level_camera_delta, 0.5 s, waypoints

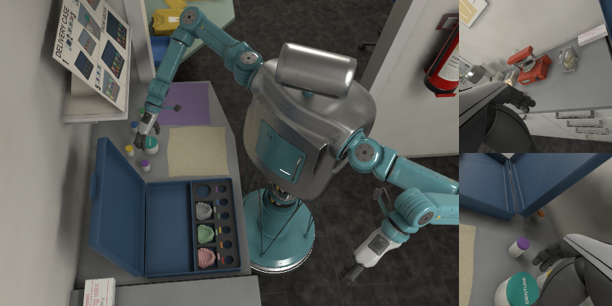R -266 1384 942, 0 100 0, -57 0 -82, 76, tips 15 2 124, 21 92 126, 4 92 125. L 364 1035 339, 0 100 0, 71 0 71, 96, tips 15 12 123, 21 -106 124, 4 -106 125. Base. Camera 1454, 3 84 54, 100 -4 0

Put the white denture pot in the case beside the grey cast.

R499521500500500500501t500499500i500500500m500500500 L500500500
